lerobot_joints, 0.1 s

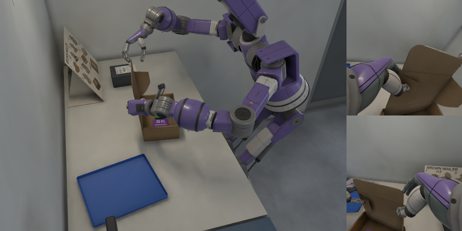R joints 105 46 -50 103 67 -75 67, 601 -117 296, 8 54 -84, 99 -11 2, 43, tips 15 19 124, 21 76 125, 4 78 125, -13 79 122. L joints 104 47 -74 84 109 -35 33, 637 82 192, -9 -81 -57, -99 11 0, 1, tips 16 -36 124, 20 -53 125, 6 -52 123, -13 -52 119. Torso joints 382. Base. Camera 758 1210 1063, -19 -74 -64, -97 25 0
{"right_j1.pos": 105.2, "right_j2.pos": 45.7, "right_j3.pos": -49.7, "right_j4.pos": 102.8, "right_j5.pos": 67.5, "right_j6.pos": -75.3, "right_j7.pos": 66.8, "right_grip.pos": 45, "right_thumb_x.pos": 15.3, "right_thumb_y.pos": 18.9, "right_thumb_z.pos": 124.3, "right_index_x.pos": 20.9, "right_index_y.pos": 76.4, "right_index_z.pos": 125.3, "right_middle_x.pos": 4.0, "right_middle_y.pos": 78.2, "right_middle_z.pos": 125.1, "right_ring_x.pos": -12.6, "right_ring_y.pos": 79.1, "right_ring_z.pos": 121.6, "left_j1.pos": 103.6, "left_j2.pos": 47.3, "left_j3.pos": -74.4, "left_j4.pos": 84.1, "left_j5.pos": 108.8, "left_j6.pos": -34.6, "left_j7.pos": 32.8, "left_grip.pos": 1, "left_thumb_x.pos": 15.8, "left_thumb_y.pos": -36.3, "left_thumb_z.pos": 123.9, "left_index_x.pos": 19.6, "left_index_y.pos": -52.9, "left_index_z.pos": 125.0, "left_middle_x.pos": 6.1, "left_middle_y.pos": -52.3, "left_middle_z.pos": 123.2, "left_ring_x.pos": -12.5, "left_ring_y.pos": -52.0, "left_ring_z.pos": 119.4, "t1.pos": 382.3, "forward.pos": 0.0, "left.pos": 0.0, "turn_left.pos": 0.0}

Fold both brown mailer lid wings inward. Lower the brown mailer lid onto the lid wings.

{"right_j1.pos": 96.3, "right_j2.pos": 53.8, "right_j3.pos": -44.0, "right_j4.pos": 104.3, "right_j5.pos": 74.3, "right_j6.pos": -65.1, "right_j7.pos": 63.3, "right_grip.pos": 51, "right_thumb_x.pos": 14.9, "right_thumb_y.pos": 14.4, "right_thumb_z.pos": 124.4, "right_index_x.pos": 20.9, "right_index_y.pos": 79.2, "right_index_z.pos": 125.3, "right_middle_x.pos": 3.9, "right_middle_y.pos": 78.7, "right_middle_z.pos": 125.1, "right_ring_x.pos": -12.6, "right_ring_y.pos": 79.5, "right_ring_z.pos": 121.6, "left_j1.pos": 103.7, "left_j2.pos": 47.2, "left_j3.pos": -74.7, "left_j4.pos": 84.1, "left_j5.pos": 108.4, "left_j6.pos": -34.5, "left_j7.pos": 33.2, "left_grip.pos": 0, "left_thumb_x.pos": 22.5, "left_thumb_y.pos": -75.2, "left_thumb_z.pos": 101.9, "left_index_x.pos": 19.3, "left_index_y.pos": -32.1, "left_index_z.pos": 114.2, "left_middle_x.pos": 4.8, "left_middle_y.pos": -38.2, "left_middle_z.pos": 114.2, "left_ring_x.pos": -11.7, "left_ring_y.pos": -48.3, "left_ring_z.pos": 117.7, "t1.pos": 382.5, "forward.pos": 0.1, "left.pos": 0.2, "turn_left.pos": 0.0}
